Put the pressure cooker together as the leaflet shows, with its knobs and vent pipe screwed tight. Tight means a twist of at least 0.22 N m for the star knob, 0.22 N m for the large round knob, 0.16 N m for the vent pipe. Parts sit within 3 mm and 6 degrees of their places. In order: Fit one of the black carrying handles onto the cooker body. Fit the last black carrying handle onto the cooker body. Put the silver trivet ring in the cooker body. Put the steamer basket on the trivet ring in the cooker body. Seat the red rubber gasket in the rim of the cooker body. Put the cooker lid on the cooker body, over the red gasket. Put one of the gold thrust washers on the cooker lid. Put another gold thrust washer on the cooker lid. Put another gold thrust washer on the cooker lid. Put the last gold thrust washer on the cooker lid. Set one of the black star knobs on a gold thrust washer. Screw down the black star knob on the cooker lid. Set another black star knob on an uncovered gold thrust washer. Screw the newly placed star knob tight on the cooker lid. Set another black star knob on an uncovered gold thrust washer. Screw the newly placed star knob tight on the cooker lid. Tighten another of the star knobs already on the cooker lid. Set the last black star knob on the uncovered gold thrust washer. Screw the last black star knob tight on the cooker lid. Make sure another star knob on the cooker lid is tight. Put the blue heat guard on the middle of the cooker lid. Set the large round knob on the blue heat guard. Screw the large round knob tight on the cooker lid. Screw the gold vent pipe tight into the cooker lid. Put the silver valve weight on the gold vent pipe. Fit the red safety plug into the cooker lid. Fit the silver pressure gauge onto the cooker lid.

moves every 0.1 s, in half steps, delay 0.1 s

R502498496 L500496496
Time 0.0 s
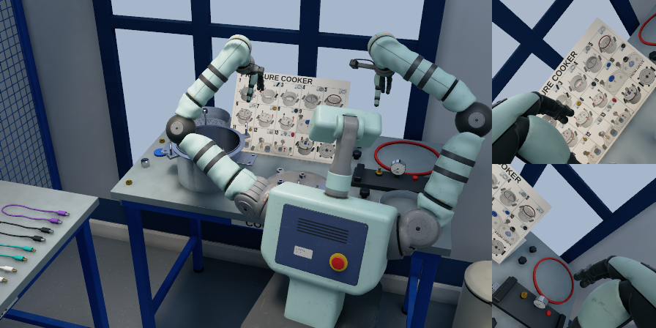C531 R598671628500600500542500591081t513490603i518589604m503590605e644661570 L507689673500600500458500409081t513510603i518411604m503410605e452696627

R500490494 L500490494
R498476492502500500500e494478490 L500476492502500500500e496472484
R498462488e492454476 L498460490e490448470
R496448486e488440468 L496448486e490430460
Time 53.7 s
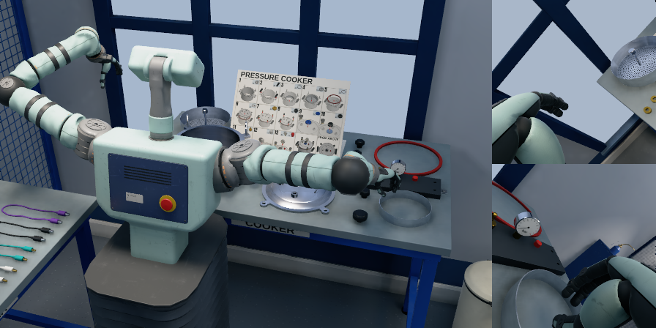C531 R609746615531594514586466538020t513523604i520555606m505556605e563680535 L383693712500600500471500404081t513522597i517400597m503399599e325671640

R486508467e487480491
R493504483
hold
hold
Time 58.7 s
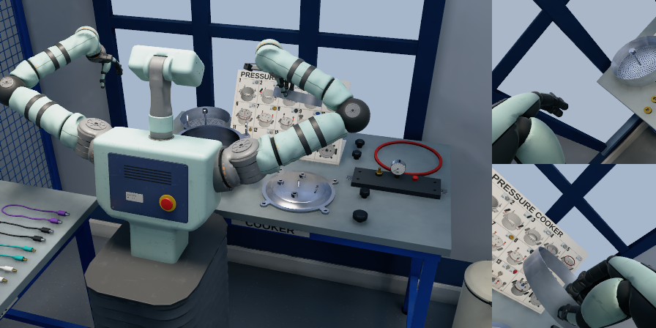C531 R529678655509599512553485584000t513534604i519546605m505545606e570665590 L383693712500600500471500404081t513522597i517400597m503399599e325671640

R406462526497482503500
R402472523497478503500e450472576
R401492517495478504500e451484573
R401512511495480506500e450492569
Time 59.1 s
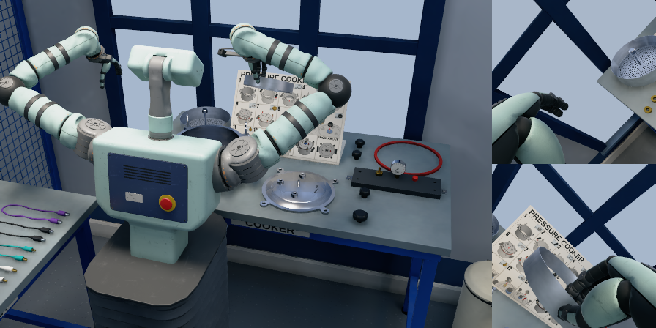C531 R507671661505599509541490591000t513534604i519546605m505545606e559656607 L383693712500600500471500404081t513522597i517400597m503399599e325671640

R405534503497480503500
R413550497497480503500
R422564490495482504500
R431572485495484504500e467532556
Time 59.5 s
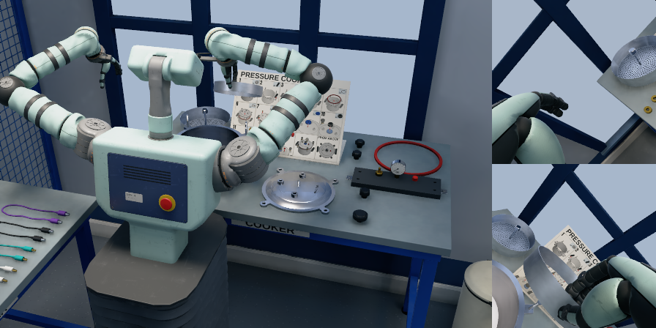C531 R486678663503600505527495596000t513534604i519546605m505545606e549655621 L382693712500600500471500404081t513522597i517400597m503399599e325671640

R435576484497484503500e469542557
R439570485497484503500e465540552
R454552487497488503500
R472532490499492502500
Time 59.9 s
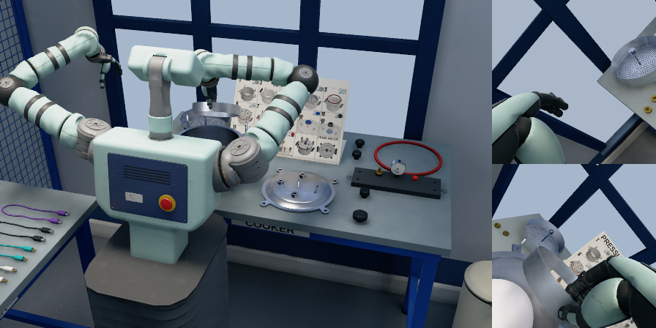C531 R471694660502600501515499599000t512534604i519546605m505546606e541661633 L383693712500600500471500404081t513522597i517400597m503399599e325671640

R489514493499496502500
hold
hold
R501496498
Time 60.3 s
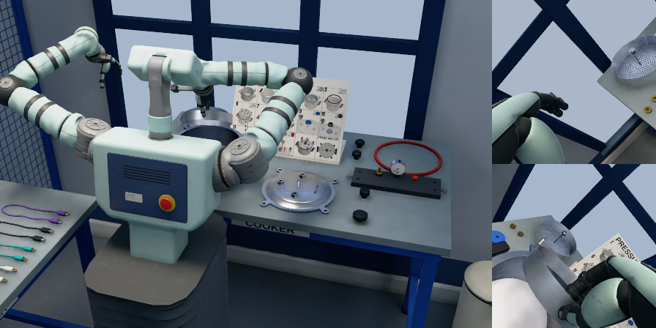C531 R467699659500600500511500599000t512534604i519546605m505546606e538664635 L382693712500600500471500404081t513522597i517400597m503399599e325671640

R499498498
R501510498502506499500
R503526495502514499500
R501546496502516501500
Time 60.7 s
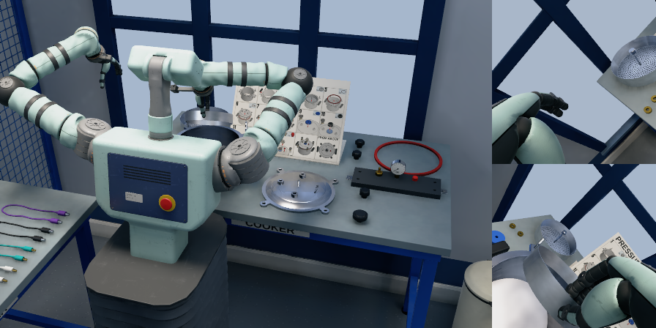C531 R467700659500600500513500599000t512534604i519546605m505546606e538664636 L382693712500600500471500404081t513522597i517400597m503399599e325671640

R501564496502514501500e487530520
R503572497502510499500e491544526
R501574498
R501574498500500500500
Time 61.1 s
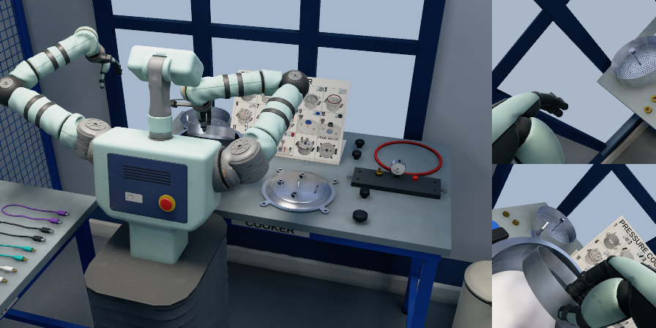C531 R467714659500600501523499597000t512534604i519546605m505546606e536668639 L382693712500600500471500404081t513522597i517400597m503399599e325671640

R501572496e498562520
R501568496e499566517
R501560496
R503546495498500501500
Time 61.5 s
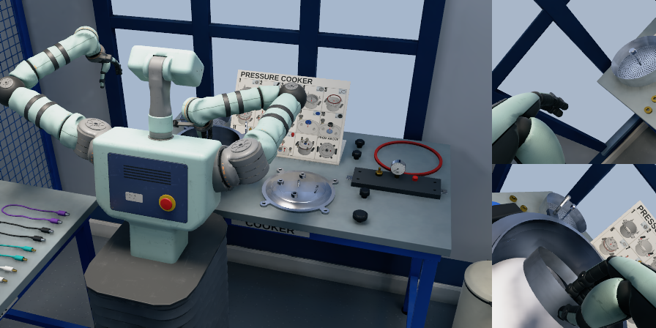C531 R467731659500600500523500597000t512534604i519546605m505546606e535680643 L382693712500600500471500404081t513522597i517400597m503399599e325671640

R503530495494500502500
R500522494485500505500
R502518491475500507500
R501518489471500509500e517542493
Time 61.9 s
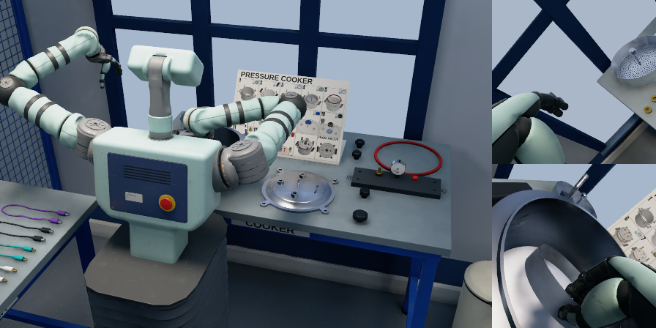C531 R467740658499600494523506597000t512534604i519546605m505545606e536688644 L382693712500600500471500404081t513522597i517400597m503399599e325671640

R501520489471500507500e517544495
R500524487471500507500
R500528487471500509500
R500534487471500509500
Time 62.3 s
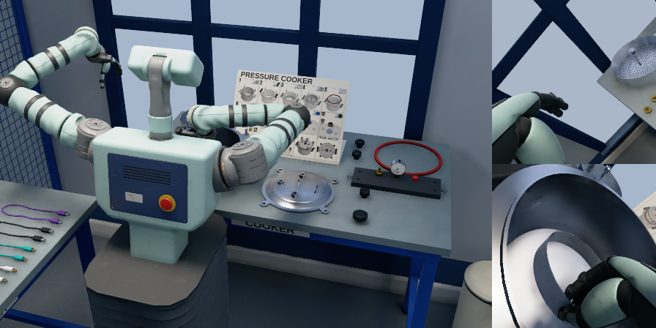C531 R466745655493596472522529593000t512533604i519544604m505544605e539697643 L383693712500600500471500404081t513522597i517400597m503399599e325671640

R501534489473500506500
R501528489480500504500t502512495m500494497
R502524491490500503500
R502522493494500502500
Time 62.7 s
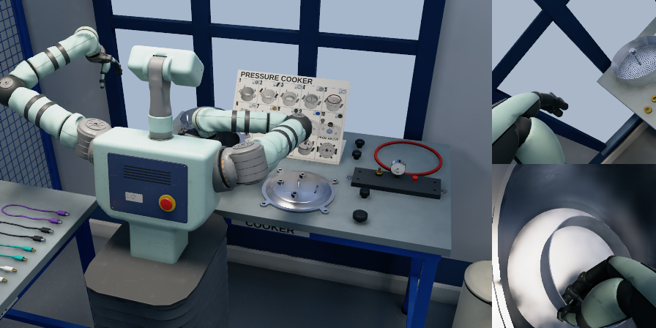C531 R466752653489588453520548585000t512533605i519544604m505544605e540705642 L383693712500600500471500404081t513522597i517400597m503399599e325671640

R500522494e500530494
R500520494i500498499m500495498e498530494
R502518493498500501500
R502512493
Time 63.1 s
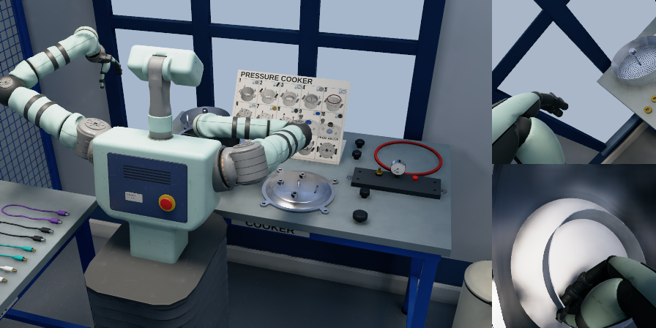C531 R466757652488587451520550584000t513531605i519543604m505544605e540710640 L382693712500600500471500404081t513522597i517400597m503399599e325670640

hold
hold
hold
hold
R496498501498504501500
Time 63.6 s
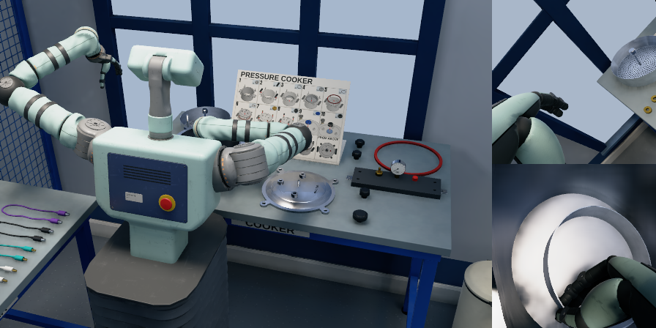C531 R466759651488586451520550584001t513530605i519544604m506545605e540712640 L382693712500600500471500404081t513522597i517400597m503399599e325671640

R492498502498508501500
R490498503500510500500
R488498502501512502500
R488498502499512502500
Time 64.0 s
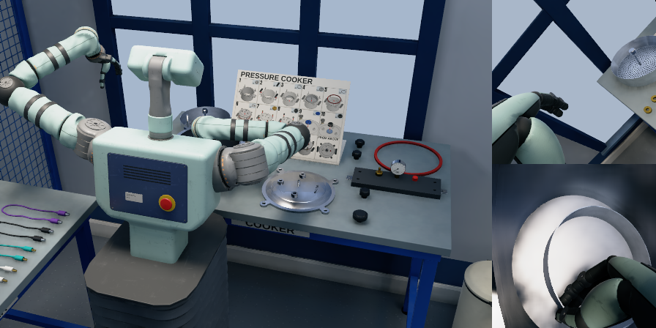C531 R464759652486586452524550583001t513530605i519544604m506545605e539711641 L382693712500600500471500404081t513522597i517400597m503399599e325671640

R488496502498512501500
R488496502498510501500
R490498501498508501500
hold
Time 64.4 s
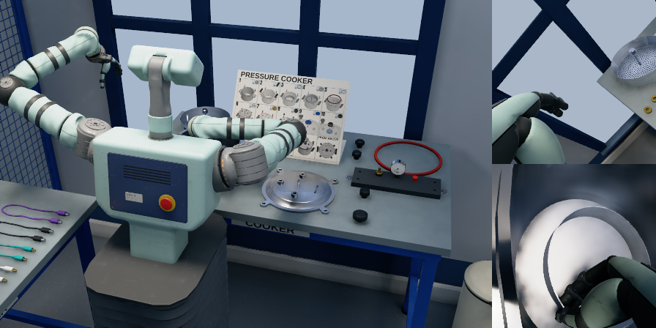C531 R461759653482586453531550581001t513530605i519544604m506545605e536709643 L383693712500600500471500404081t513522597i517400597m503399599e325671640

hold
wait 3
R501498496
hold
hold
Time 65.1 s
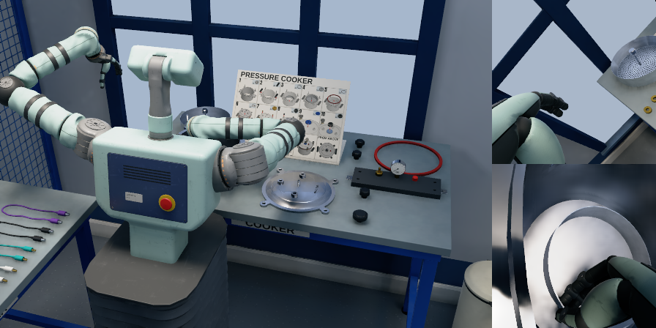C531 R461759653481586453533550580001t513530605i519544604m506545605e535709644 L383693712500600500471500404081t513522597i517400597m503399599e325671640

Rt500512496i500499499m499496498
Rt500504499i500499500m500499500
Rt500499500i500501500m500501500
Rt500499500i500501500m500501500
Rt500498500i500502500m500502500
Rt500498500i500503500m500503500
Rt500495500i500506501m500507500
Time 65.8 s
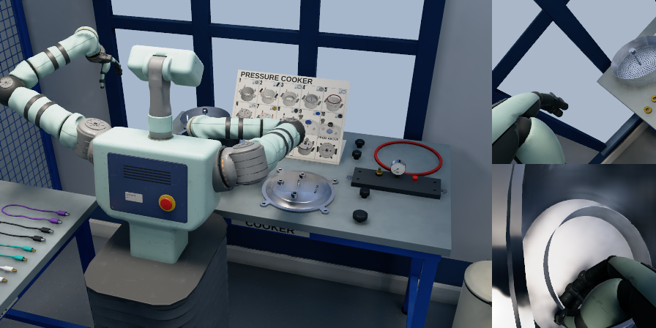C531 R461759653481586453532551580006t513528605i520546604m506547605e535709643 L383693712500600500471500404081t513522597i517400597m503399599e325671640

Ri500506501
Rt500498500i500505501
Rm500502500
Ri500502500
hold
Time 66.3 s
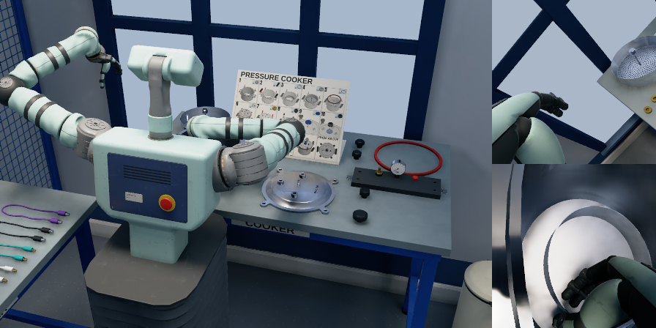C531 R461759653481586453532551580017t513524605i520553605m506554605e535709643 L382693712500600500471500404081t513522597i517400597m503399599e325671640

Rt500500499
hold
R501498498
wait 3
Lt500499502i501502502m500501501
Lt502496503i502505504m501504502
Lt501492505i502509506m501507504
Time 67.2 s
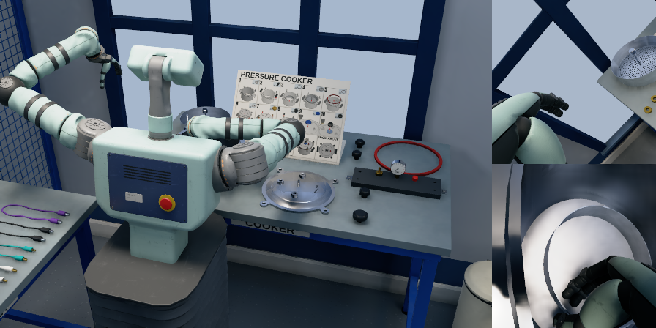C531 R461759653481586453532551580017t513524604i520554605m506554605e535709643 L382693712500600500471500404081t513521598i518401598m503400599e325671640

Lt501491505i502509505m502509505
Lm501508504
Lt499495502
Lm500502501
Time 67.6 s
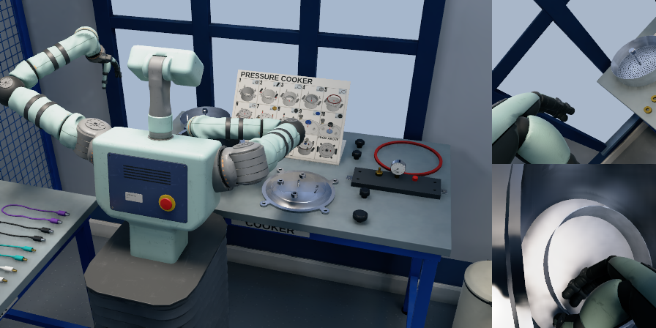C531 R461759653481586453532551580017t513524604i520554605m506554605e535709643 L382693712500600500471500404081t514512603i520410604m505409604e325671640

hold
R501494498 L504498499t499497501i500507501m500504500
R502482499 L514502504t500492501i500513501m500510500
R503470503 L527510513500502500500t500488501i500515501m500513500
R504458505 L549520525500504500500t500487500i500513500m500513500
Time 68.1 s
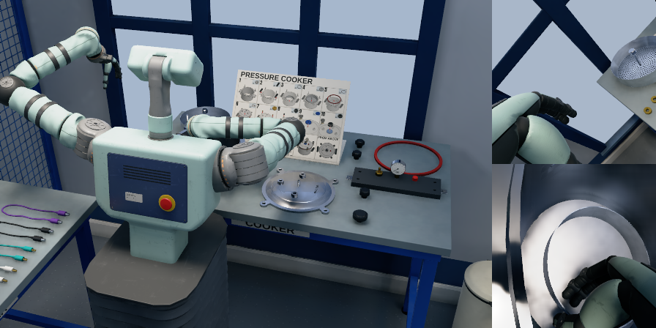C531 R461758653481586453532551580017t513524604i520554605m506554605e536708644 L384694713500600500471500404078t513507604i520418605m505415605e325671641

R506448505502500499500e503466503 L567530536500504500500t500489500i500512500m500512500
R507438508510500497500e501454504 L580532543500504500500t500488500i500505500m500511500
R508426514519500492500e497434505 L585530546502504499500t500494500i500504500m500505500
R508412514526500490500e490416501 L587526547502506499500t500495500m500503500
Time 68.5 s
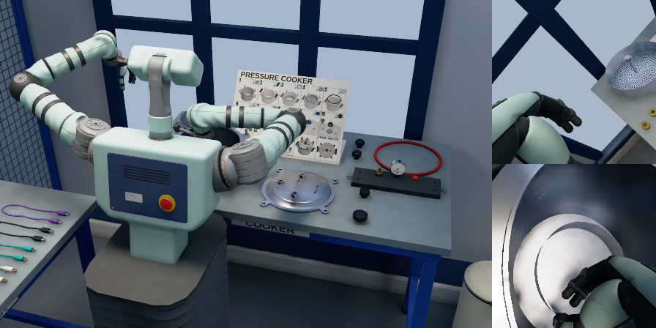C531 R462747655482588456533548581017t513524604i520554605m506554605e536699644 L397700721500600499468499405048t513492605i520433605m505431605e332674655

R506404513530500489500e493408496 L587524547502506499500t500498500
R507404510531500486500e487408491 L585528546502506499500t500492499i499505499m500504499
R513410509531500486500e493414483 L585532546t500499500i500501500m500501500
R533422513526500490500e515438473 L582536544504504501500i500499500
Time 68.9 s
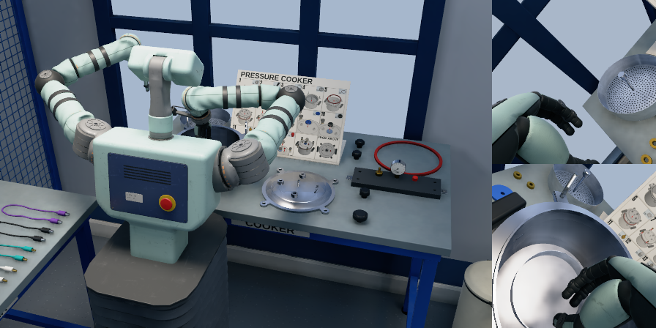C531 R463728660490597476536526590017t513524604i520554605m506554605e534679644 L416707732500600499464499407039t513486604i520436605m505434605e346678670

R558436518521500492500e542472466 L580544543504506501500
R579452520511498495500 L580548543502506499500
R594466520505498496500 L580552543502506499500
R601466516503498497500 L578548544502506499500
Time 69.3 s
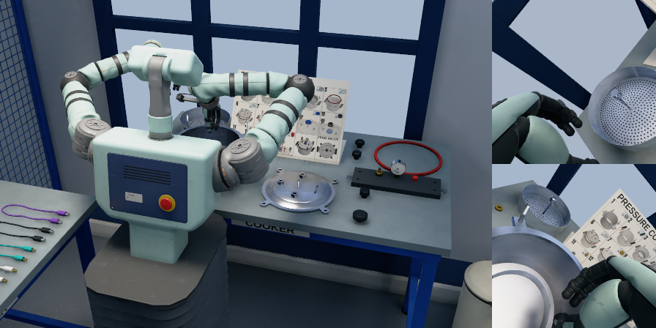C531 R475714664496600491537510593017t513524604i520554605m506554605e542670636 L433717742500600499461499408039t513487605i520435605m505435605e363684680

R598466508502496499500e575530438 L577544542502504499500
R597462502504496499500 L577540542504504499500
R598462498503498497500 L572536539504504499500
R598464494503498497500 L553526530504504499500
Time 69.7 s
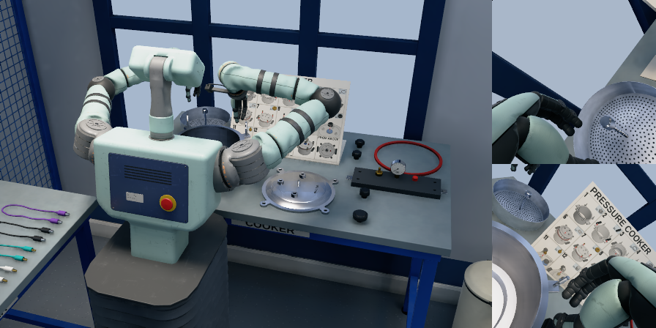C531 R497707667496600494534507594017t513524604i520554605m506554605e559675622 L450728752500600499457499410040t513487605i520435605m505435605e382691686

R599468489 L532516517
R597474481501498498500e544532424 L514504506e527508498
R598482477503498497500 Le515498500
R599486475503498497500
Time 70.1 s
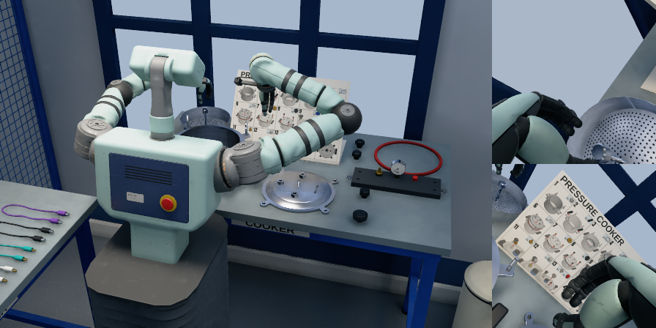C531 R519700665498600496533505594017t513524604i520554605m506554605e571679604 L459732757500600500456499410040t513487605i520435605m505435605e394694686

R598486473503498497500
R598486473501498498500
R600482478502498499500 L498498499
R595480484502496499500e499492434
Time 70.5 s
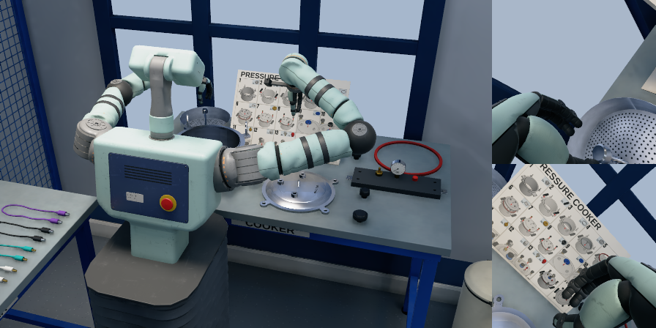C531 R542698660499600498531502595017t513524604i520554605m506554605e576681582 L459732757500600500456500410040t513487605i520435605m505435605e394694686

R588478488503496497500
R567482493
R542486494
R519492494
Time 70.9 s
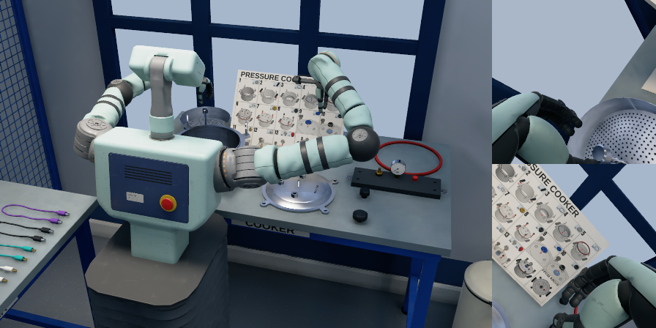C531 R561694658499600500529500596017t513524604i520554605m506554605e575677569 L459732757500600500456500410040t513487605i520435605m505435605e394694686

R503496497
hold
hold
hold
